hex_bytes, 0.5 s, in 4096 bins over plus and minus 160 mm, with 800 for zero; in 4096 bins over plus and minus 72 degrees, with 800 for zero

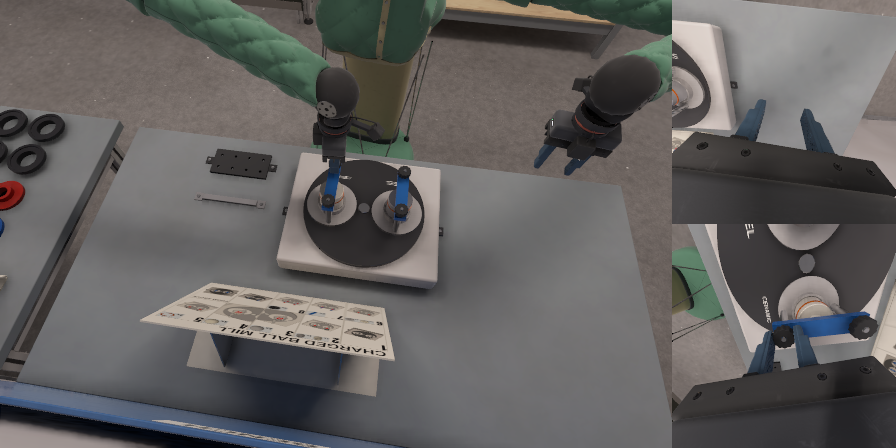R 1 722 521, 0 100 0, -5 0 -100, 27. L 446 641 457, 0 100 0, 96 0 -29, 50. Base. Camera 903, 0 89 45, 100 0 0

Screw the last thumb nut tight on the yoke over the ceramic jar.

7FF7F780D7FF7FF7FDA5D8008008008008008008C4800800800
